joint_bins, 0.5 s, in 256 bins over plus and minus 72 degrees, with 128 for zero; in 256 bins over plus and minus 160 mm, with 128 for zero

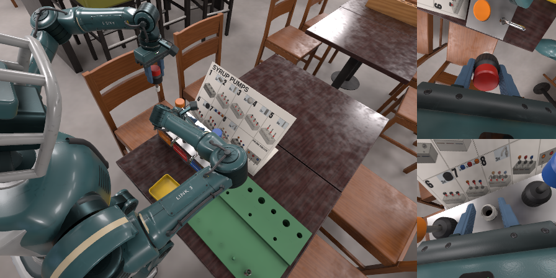R joints 95 10 -106 101 -132 86 -71, 520 -2 154, 69 -13 -71, -18 -98 0, 44. L joints 111 39 -93 91 -73 100 148, 480 183 304, 0 0 -100, -100 -10 0, 44. Torso joints 339. Base. Camera 122 -376 850, 45 35 -82, 69 -72 7

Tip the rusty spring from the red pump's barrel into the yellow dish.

126 127 126 127 126 127 129 35 128 128 128 128 128 128 128 78 128 128 128 128
